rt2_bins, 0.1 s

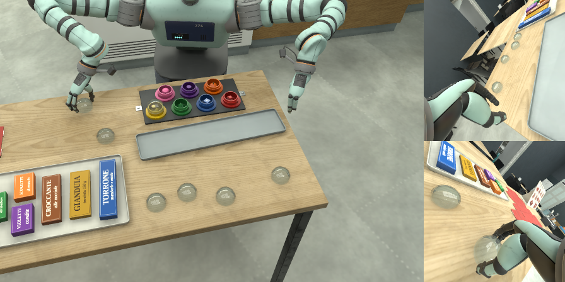R 517 -349 835, 0 0 -100, 77 -64 0, 53, tips 13 6 105, 18 72 105, 3 72 105. L 597 338 933, 0 0 -100, -97 26 0, 8, tips 13 -25 105, 13 -54 106, 5 -37 62. Base. Camera 1514 69 1822, -65 2 -76, -1 100 3

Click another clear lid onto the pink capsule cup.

0 125 137 140 128 128 128 134 128 128 128 128 128 128 128 128 128 128 128 128 128 128 128 228 128 128 128 128 128 128 128 128 128 128 128 128
